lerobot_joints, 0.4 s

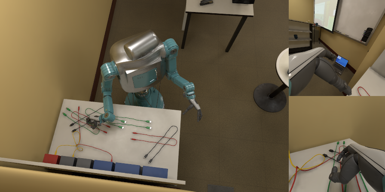R joints -7 11 17 115 -46 -108 143, 250 -550 69, 30 -68 -67, -92 -40 0, 13, tips 17 27 107, 18 67 108, 6 43 74. L joints 11 -1 4 123 10 -69 57, 529 197 192, 53 -62 -58, -76 -64 0, 96, tips 15 12 123, 21 -106 124, 4 -106 125. Torso joints 381. Base. Camera 861 -245 1781, -37 11 -92, 39 92 -4
{"right_j1.pos": -7.2, "right_j2.pos": 11.5, "right_j3.pos": 17.1, "right_j4.pos": 114.9, "right_j5.pos": -45.7, "right_j6.pos": -108.1, "right_j7.pos": 143.5, "right_grip.pos": 13, "right_thumb_x.pos": 17.2, "right_thumb_y.pos": 27.0, "right_thumb_z.pos": 106.7, "right_index_x.pos": 17.7, "right_index_y.pos": 66.6, "right_index_z.pos": 107.8, "right_middle_x.pos": 6.0, "right_middle_y.pos": 43.2, "right_middle_z.pos": 74.4, "left_j1.pos": 11.2, "left_j2.pos": -0.8, "left_j3.pos": 4.1, "left_j4.pos": 123.5, "left_j5.pos": 10.0, "left_j6.pos": -68.7, "left_j7.pos": 56.9, "left_grip.pos": 100, "left_thumb_x.pos": 15.2, "left_thumb_y.pos": 12.0, "left_thumb_z.pos": 123.1, "left_index_x.pos": 21.2, "left_index_y.pos": -105.7, "left_index_z.pos": 124.2, "left_middle_x.pos": 4.1, "left_middle_y.pos": -106.2, "left_middle_z.pos": 125.3, "t1.pos": 380.5, "forward.pos": 0.0, "left.pos": 0.0, "turn_left.pos": 0.0}

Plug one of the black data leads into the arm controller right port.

{"right_j1.pos": -11.1, "right_j2.pos": 11.1, "right_j3.pos": 21.2, "right_j4.pos": 115.7, "right_j5.pos": -45.0, "right_j6.pos": -106.7, "right_j7.pos": 146.4, "right_grip.pos": 13, "right_thumb_x.pos": 17.1, "right_thumb_y.pos": 26.9, "right_thumb_z.pos": 106.7, "right_index_x.pos": 17.7, "right_index_y.pos": 66.4, "right_index_z.pos": 107.8, "right_middle_x.pos": 5.7, "right_middle_y.pos": 43.3, "right_middle_z.pos": 74.1, "left_j1.pos": 11.2, "left_j2.pos": -0.9, "left_j3.pos": 4.1, "left_j4.pos": 123.4, "left_j5.pos": 9.9, "left_j6.pos": -68.7, "left_j7.pos": 56.9, "left_grip.pos": 100, "left_thumb_x.pos": 15.1, "left_thumb_y.pos": 12.0, "left_thumb_z.pos": 123.1, "left_index_x.pos": 21.2, "left_index_y.pos": -105.7, "left_index_z.pos": 124.2, "left_middle_x.pos": 4.1, "left_middle_y.pos": -106.2, "left_middle_z.pos": 125.3, "t1.pos": 380.5, "forward.pos": 0.1, "left.pos": -0.1, "turn_left.pos": 0.0}
